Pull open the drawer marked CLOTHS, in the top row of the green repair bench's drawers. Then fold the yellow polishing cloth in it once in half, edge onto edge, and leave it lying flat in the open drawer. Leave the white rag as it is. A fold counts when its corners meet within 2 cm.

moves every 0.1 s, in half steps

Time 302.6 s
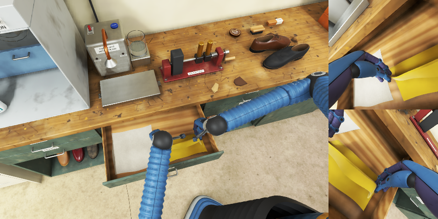C561 R541737341505598480466521592000t514528644i524543643m506538641r490541638e662664371 L490737328512598484549480415000t512468644i524455644m506459641r490458637e480698194

hold
Rt502509500i497495497m500503500r500504500 Lt503490500i498508496m500499500r500497500
Rt501499501i500508500m500510501r500510500 Lt503502501i500494498m500487501r499486501
Rt501489500i500522500m501523503r500523501 Lt502515501i500481499m501479502r500481500
Rt501484499i500520499m500525501r500525501 Lt502520500i500480499m500476501r500477500
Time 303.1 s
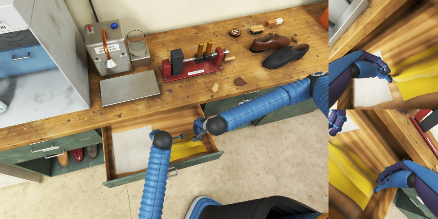C561 R541737341505598480466521592018t514523645i524557643m506555643r490558638e662664371 L490737328512598484549480415018t515475645i525441643m506444642r489442638e480698194

Ri499518499m500519500r500517500 Lt501517500i498482499m500480501r500486499
Ri499508499m499510499r500507499 Lt500507500i497489498m499485500r500492500
Rm500504500 Lt500502500i497493498m499489500
Rt500498500 Li498498499
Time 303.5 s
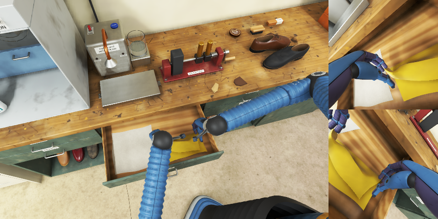C561 R541737342505598480466521592039t515515644i523569642m506569642r490570638e662664371 L490737328512598484549480415046t515486644i523424641m505427641r489431638e480698194

Ri500500501 Li498502500m500496501
Li499505500m501499502
Li499507500
Li500508499m501500501
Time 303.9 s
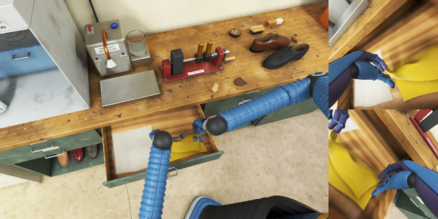C561 R541737342505598480466521592041t514514644i523569643m506569642r490570637e662664371 L490737328512598484549480415045t515486644i522425642m505428642r489431638e480698194

Li499508499m501500501
Li499508499
Li499508499m501499501
hold
L502496496i500507499m501497502
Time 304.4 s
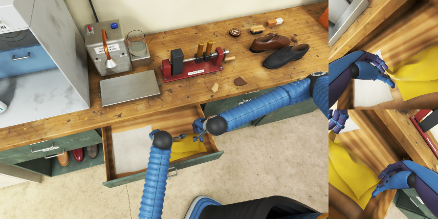C561 R541737341505598480466521592041t514514644i523569643m506569642r490570637e662664371 L490737328512598484549480415040t515486644i523430642m506432641r489431638e480698194

L504496488498502500500
L506496478498506498500
L511494472496508498500m501496501
L513494470496508500500i500498500m500501499
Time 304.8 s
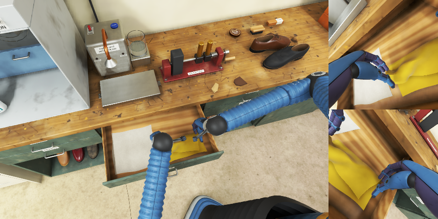C561 R541737341505598480466521592041t514514644i523569643m506569642r490570637e662664371 L491736324512598482546478414039t515486644i523436641m507429643r489431638e479698192

L513494472496508500500i500496501
L513496472494510498500i500496501m499503499
L515496474494510498500
L514498476494508498500
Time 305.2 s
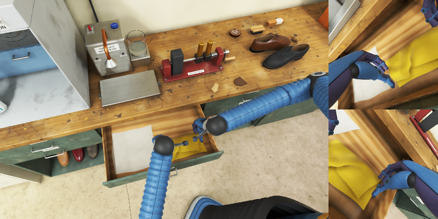C561 R541737341505598480466521592041t514514644i523569643m506569642r490570637e662664371 L494736319511597478541475412040t515486644i523432642m506431642r489431638e478698189

L514498478494506500500
L510496482496506500500
hold
hold
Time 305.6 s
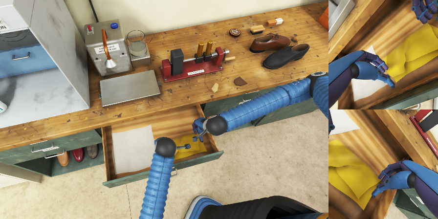C561 R541737341505598480466521592041t514514644i523569643m506569642r490570637e662664371 L496736315511596474537472411040t515486644i523432642m506431642r489431638e478698187

hold
R496502492504498500500 L500498506500510498500t500502500i500497500m500497500r500497500
R492508484510498502500 L498498514500520494500t500506499i500493500m500494500r500494500
R486514478514496504500 L496496522502528492500t500509499i500491500m500491500r500491500
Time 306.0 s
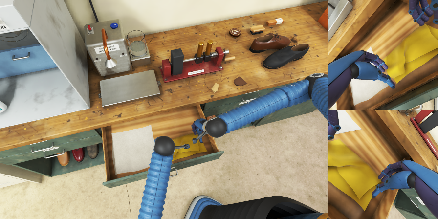C561 R540737341505598481465519592041t514514644i523569643m506569642r490570637e661666370 L496736316510596473532471410043t515487644i523430642m506430642r489429638e477697189

R483516474516496504500 L495496526502532492500t500511499i500490500m500490500r500489500
R483518472518496504500 L495498528502536490500t500510499i500491500m500491500r500490500
R485518474516496504500 L495500526502534490500r500494500
R490520482512496504500 L496512520502526492500t500503499
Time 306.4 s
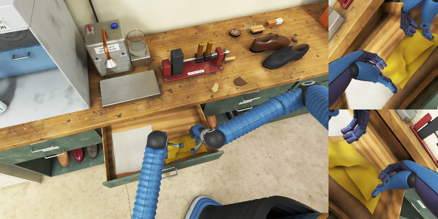C561 R536742336502600493462507592041t514514644i523569643m506569642r490570637e657675366 L495736322510595472508471405067t515500643i523418642m506418642r489416638e475693194

R494520488 L498522512502518496500e500490518
R498520494504500500500 L500528506502510498500
R498516496502500500500 L500526502
R500512496 L502526498
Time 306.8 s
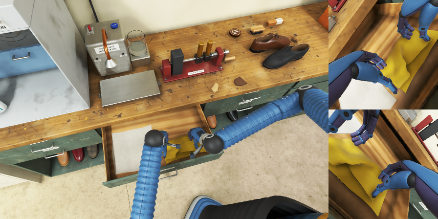C561 R535747335501600497461503592041t514514644i523569643m506569642r490570637e656678363 L494743325510595471496471404070t515501643i523416642m506416642r489415638e475693196

R502508498 L500518496
L502508498
hold
Ri500499499
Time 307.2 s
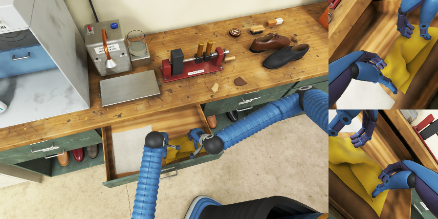C561 R535748335501600497461503592041t514513644i523569642m506569642r490570637e656678363 L494745325509595471496472404070t515501643i523416642m506417642r489415638e476693195

Lm500499500
Rt501500500
L500500496
L500502498
R504500498500498500500 L500504498
R508500496500496500500i500500501
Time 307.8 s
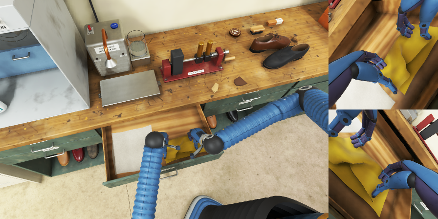C561 R535748335501600497460503592040t515514644i523569642m506569642r490570637e657678363 L494746325509595472496472404069t515501643i523417642m506417642r489415638e476694195

R514498494500492500500 Li501499500m500498500
R518498492500488500500
R520500492500486500500t499500500
R520500492500486500500 Lm500497501
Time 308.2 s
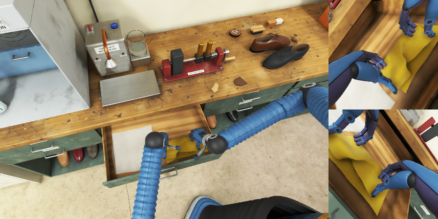C561 R538748334501600498454502589041t516514644i523570643m506569642r490570637e660674365 L494746325510595472496472404069t515501643i523417642m506417641r489415638e476694195

R522500490500486500500i500498499e516472514 Li500498500
R522500490500488500500t499500500
R520498492500488500500
R518498494500490498500
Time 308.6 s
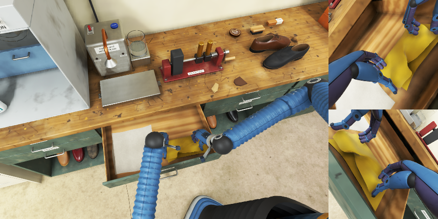C561 R541748333501600498447502584040t516514644i523569642m506569642r490570637e663669367 L494746325510595472496472404069t515501643i523417642m506417642r489415638e476694195

R512500496500492498500t498499500
R506500496t499499500i499499500
R502498496m499499500 Li499498501m499497501
Rt501500500
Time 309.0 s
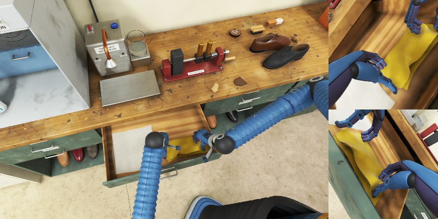C561 R543748333502600498443502582041t514513644i523569642m506570642r490570637e664667368 L494746325510595472496472404070t515501643i523416642m506416642r489415638e476694195

hold
R502498498498502500500t501498499i500502500m500501500r500502500 Lm500497501
R502498494498508500500t500495499i500505500m500505500r500505500
R500498490496516498500i500506500m500505500 Li500498500
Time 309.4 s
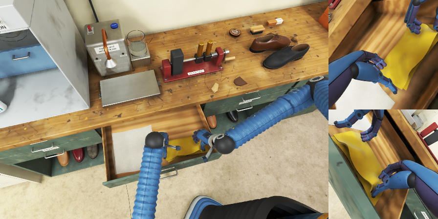C561 R543748332501600497444503583043t515513644i523570642m506571642r490572638e664668368 L494746325510595472495472404070t515501643i523416643m506416642r489415638e476694195

R496496490496524498500i500506500m500504500
R494496492498528498500 Lm500497501
R492498494500532498500t500498500i501503501m500501500
R490498494500532498500
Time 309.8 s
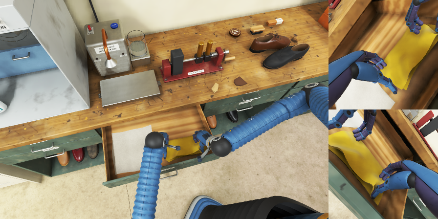C561 R542748331502600495462505592051t515510644i523575642m506576642r490575638e661675363 L494746325510595472495472404070t515501643i523416642m506416642r489415638e476694195

R490498494500528500500m500499500e476534482
R490498496500524500500
Rt500504501i500499500m500499500r500497500
Rt500509501i500496499m500498499r500496500
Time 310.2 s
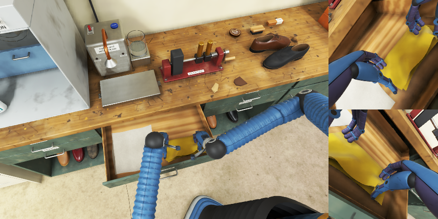C561 R540748330501600495477505597051t515509644i523574642m506577642r490574638e658681360 L494746325510595472496472404070t515501643i523416642m506416642r489415638e476694195

R500498498500502500500t501514501i499493498m500496499
Rt501512501i499493499r500497500
Rt501510500i500493499m500495500r500496500
Rt500508500i500493500m500494500r500495500
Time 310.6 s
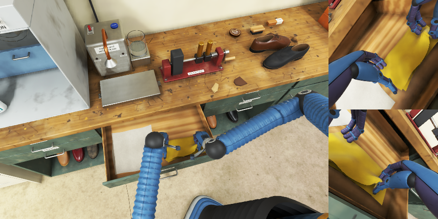C561 R540748330501600495478505597031t516523645i522567641m506573641r490569637e657681360 L494746325510595472496472404070t515501643i523416642m506416642r489415638e476694195

Rt500507500i500494500m500493500r500495500
Rt500507500i500494500m500493500r500494500
Rt500507499i500494499m500494499r500494500
Rt500507499i500494499m500494500r500494500
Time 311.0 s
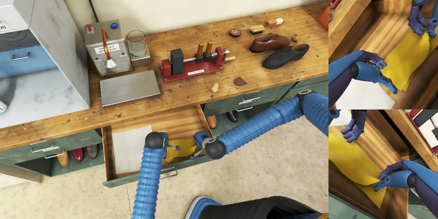C561 R540748330501600495478505597017t516531645i522560641m506565641r490563638e657681360 L494746325510596472496472404070t515501643i523416642m506416642r489415638e476694195

Rt500506499i500494499m500494500r500495500 Lm500497502
Rt500507499i499494499m500494500r500494500 Li500498500
Rt500507499i499493499m500495499r500495500
R500496498t500508499i499493499m500496500r500495500
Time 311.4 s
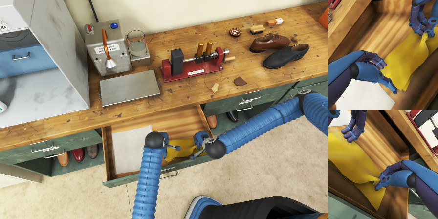C561 R540748330501600495478505597008t515534644i522556641m506558641r490556638e657681360 L494746325509596472496472404070t515501643i523416642m506416643r489415638e476694195

Rt501509499i499492499m500496500r500496500 Lm499497501
R500494498t501510499r500496500 Li500499500
Rt501511499i499492498m500497499 Lm499497500
R502494498i499491498m500497499r500497499
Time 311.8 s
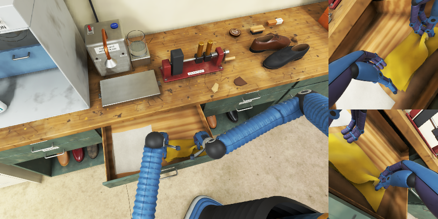C561 R540748330501600495478505597006t515534644i522554642m506555641r490551638e657681360 L494746325509596472496472404070t515501643i523416642m506416643r489415638e476694195

R504490500t501512499
R506484502
R506480504m500497500r500498500 Lm500497501
R506482504
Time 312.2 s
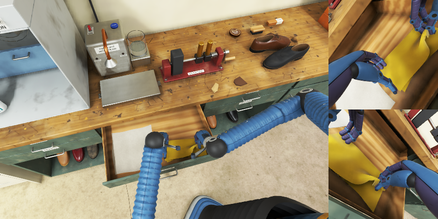C561 R541745331501600495478505597005t515534644i523554642m506554641r490550638e658680361 L494746325510596472496472404070t515501643i523416642m506416642r489415638e476694195

R504486502t501513499
Ri499491497
R500496498
Rr500498499
Rm499497499 Li500499500
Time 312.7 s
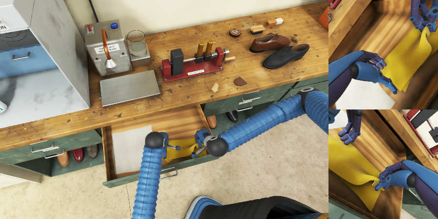C561 R541744332501600495478506597005t515534644i523553643m506554642r489549638e659679361 L494746325510596472496472404070t515501643i523416642m506416642r489415638e476694195

R502496498502496500500
R502492494504490500500r500499500
R504488492506484502500 Li499500500
R504486488508478504500m500497498
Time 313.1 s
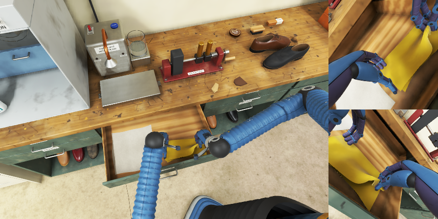C561 R542743331500600498470502595005t515534644i523554643m505554642r489548638e659677362 L494746325510596472496472404070t515501643i523416642m506416642r489415638e476694195

R506484486510474504500
R506484486512472504500
R506486488512472504500
R504486488508476504500 Li500499500
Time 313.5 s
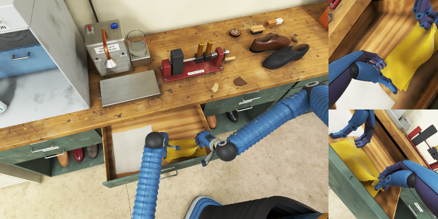C561 R543741329497600505454494588005t516534644i523554643m506553642r489548638e662673365 L494746325509596472496472404070t515501643i523416642m506416642r489415638e476694195

R504490490506484504500
hold
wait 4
R502496498
hold
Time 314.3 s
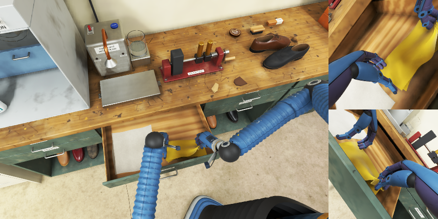C561 R543740328495600507448491585005t516534644i523554643m506553642r489548638e664671366 L494746325509596472496472404070t515501643i523417642m506416642r489415638e476694195

Li500498501
R500496498
Rt500507499i499495497m500500499r500504500
Rt499493501i500505499m500509500r500511500
Rt499481500i500514499m500515500r500516500 Lm500497500
Rt499478500i499515500m500514501r500512499
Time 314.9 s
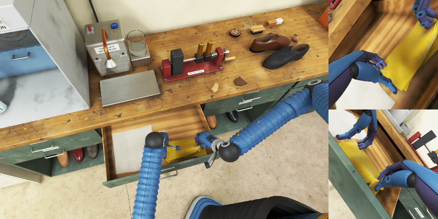C561 R543740329495600507448491585011t515532645i523557642m506558641r489555637e664671366 L494746325510596472496472404070t515501643i523417643m506416642r489415638e476694195

Rt500484499i499512500r500512500
Rt500494500i500504500r500508500 Li500498500
Lm500497501
Ri500499500 Li500497499
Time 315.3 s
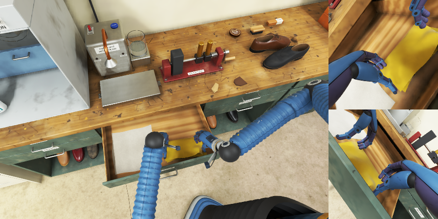C561 R543740329495600507448491585043t515513644i523571642m506570642r489571637e664671366 L494746325510595472496472404070t515501643i523416642m506416642r489415638e476694195

Ri500499500
hold
hold
R496496502496498498500i500499500m500498500r500499500 L500486496
R492496508490498496500t500504500i500495500m500495500r500495500e496480516 L502470496t500498500i500500501m500500501r500502500
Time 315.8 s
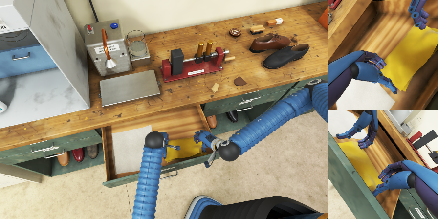C561 R543740329496600506447493585042t515513645i523570642m506569642r489571637e664670366 L494745325509595472496472404072t515501643i523414642m506415642r489415638e476694195

R488494514484498496500t500508500i500492500m500491500r500492500 L508460494t500495501i500506501m500506500r500505500
R486494518480498496500t500511500i500490500m500490500r500490500 L518456490498502498500t500492501i500510500m500510499r500509500
R484494518478498494500t500511500i500489500m500489500r500490500 L530470481498504496500t500490501i500511500m500512499r500510500
R484494516476498494500t500510500i500495500m500494500r500495500 L543484475500506494500t500489501i500511500m500511500r500511500
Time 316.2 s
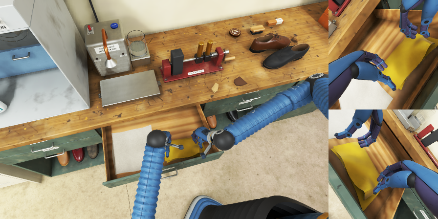C561 R539739332500600490446508584017t515525645i523557642m506556643r489558637e662665370 L499738322511595471493471404051t515491644i523425642m506425642r489426638e475693195

R484492518478498494500t500504500i500495500m500495500r500495500 L549494471500508492500t500489501i500511500m500511500r500511500
R484494518478498496500t500503500i500497500r500496500 L549498473500506494500t500489500i500511500m500511500r500511500
R486494514482498496500i500498499m500498499r500497500 L540508477500504494500t500488500i500511500m500511500r500511500
R490496510486498498500t500507500i499496499m500497499 L530516483498504496500t500499500i500501500m500501500r500505500
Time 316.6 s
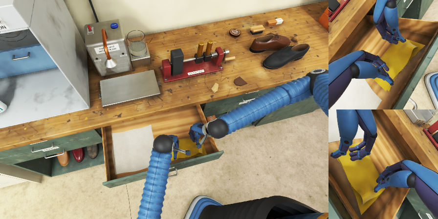C561 R536739335504597476445522581009t515529645i523553642m506553642r489554637e661661373 L508739317514595470488472405023t515477644i523439642m506439642r489440638e477696191

R496494506t500501499i500499500m500500499 L516520490t500494501i500504499m500502500r500504500
R500496502498500500500t500501500i500499500m501500500 L508522496t500498500i500503500m500502500
Rt500498500i500501501m500502501 L502522496t500498500i500501500m500501500
Rt500499500 L500522498t500495499i499503499m500502499
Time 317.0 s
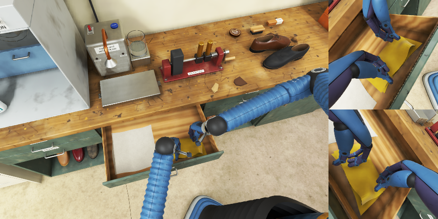C561 R536739335504596474445524580006t515531644i523552642m506553642r489554637e661660373 L510744316514594469487471405019t515475645i523441642m506440642r489442638e479698190

L500520498t500499500i500502500m500503500
L500514498t500498500i500502500m500501500r500503500
L500506498t500493500i500505499m500503500r500505500
Lt500501500i500500501m500501501r500499500
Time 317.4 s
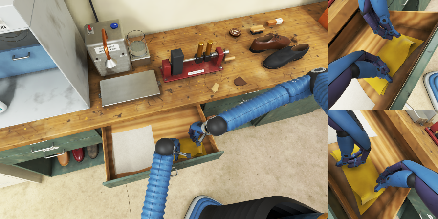C561 R536739335504596474445524580008t515530644i523553643m506553643r489554637e661660373 L510747317514594470487471405010t515469645i523445641m506444641r489445638e480699190

hold
Li500498501
Lm500499501r500497500
R500504498
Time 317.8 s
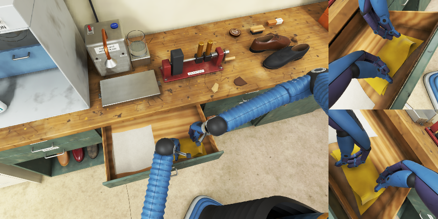C561 R536739335504596474445524580008t515530644i523553643m506553643r489554637e661660373 L510747317514594470487471405015t515474645i523444642m506444642r490442637e480699190

R500516500
R500526500 Lm500498501
R500530496
R502526490
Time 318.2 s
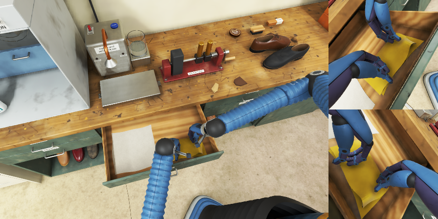C561 R536745335505596474445524580008t515530644i523553643m506553643r489554637e661663372 L510747317514594470487471405015t515474645i523444642m506444642r490442637e480699190

R506518482
R508508478 Lr500500501
R510502476 Lm500498501
R512498476
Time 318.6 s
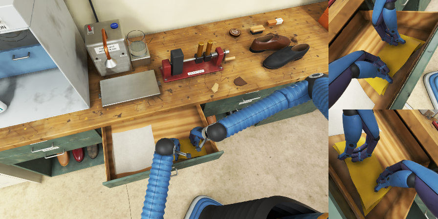C561 R538747331504597474445524580008t515530644i523553643m506553643r489554637e662665370 L510747317514594470487471405015t515474645i523444642m506444642r490442638e480699190

R513498474e502500500
R513496474m501499499 Lm500497501r500500499
R511496474
R513496474
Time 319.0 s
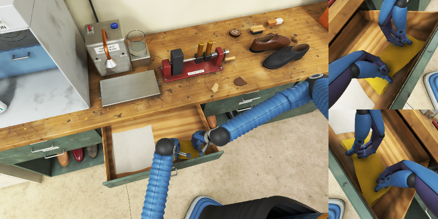C561 R540747326504597474445524580008t515530644i523553643m507553642r489554637e662665370 L510747317514594470487471405015t515474645i523444642m506444642r490442637e480699190

R512498476
R510498476 Lr500501500
R510498478
R506490486m499500501
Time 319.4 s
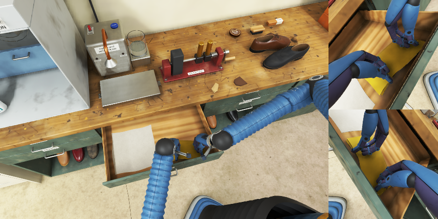C561 R542747323504597474445524580008t515530644i523553643m507553642r489554637e663667369 L510747317514594470487471405015t515474645i523444642m506443642r490442637e480699190

R502480496 Lm500497502r500500501
R498468504
R498456508
R498454510
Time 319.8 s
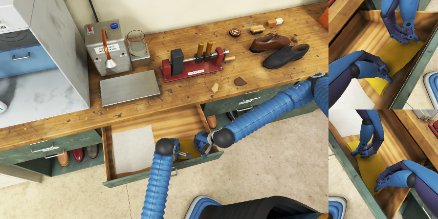C561 R542741323504597474445524580008t515530644i523553643m506553643r489554637e663664370 L510747317514594470487471405015t515474645i523444642m506443642r490442638e480699190

R498462508 Lm499496502
R498474504
R500486500
Lm500496502
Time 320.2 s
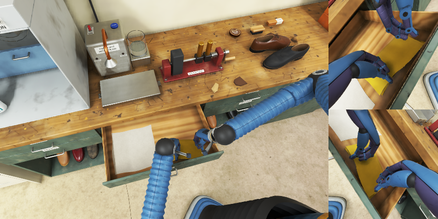C561 R542736325504596474445524580008t515530644i523553643m506553643r489554637e663661372 L510747317514594470487471405015t515474645i523443642m505443642r490442638e480699190

R500496498
hold
R500494500t500499500i500502499m500502499r500501500 L500498498r500500499
R500482504500502498500t500495500i500505499m500505499r500505500 L500486498m501496502
R500464510502504496500t500491500i500508500m500508500r500508500 L500468500t500502500i500498500m501494502r500498500
R500448516502508496500t500489500i500510500m500510500r500510500 L496448504502498500500t500506500i500494500m501491501r500494500
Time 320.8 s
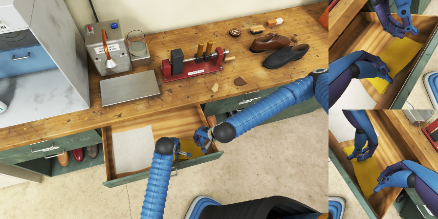C561 R542732327505597475447524581020t515524644i523559642m506559642r489560637e663660373 L510743317514594470487471405019t515475645i523442642m506438644r490442637e479698190

R502438522502508496500t500488500i500511500m500511500r500511500e494468518 L490432508502496502500t500509500i500491500m500492499r500491500
R502434522502508496500t500488500i500511500m500511500r500511500e494466520 L478418510504492506500t500511500i500489500m500493498r500490500
R500432524504510494500t500488499i500511500m500511500r500511500e492470518 L470408511506488510500t500511500i500489500m499493499r500489500e470466519
R500432522504510494500t500489499i500511500m500511500r500511500 L464404511506486512500t500512499i500489500m500491499r500489500
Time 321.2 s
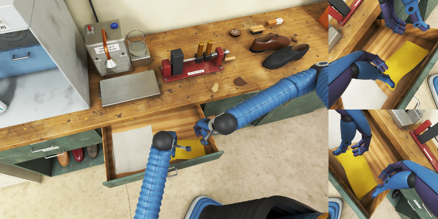C561 R542718332507597476454524585049t515510644i523573642m506573642r489574637e661654376 L504727320511596474495474404044t515488645i523429642m506429642r490428637e474693192

R500432522502508494500t500489498i500511500m500511500r500511500 L464404513506486512500t500511499i500490500m500490500r500489500
R502434522502508494500t500490498i500509500m500509500r500509500 L464406513506484512500t500511498i500490500m500490500r500489500
R502436522502508494500t500494499r500505500 L466406513506484512500t500508499i500492500m500493500
R500444518502508496500 L470416511504488510500t500505499
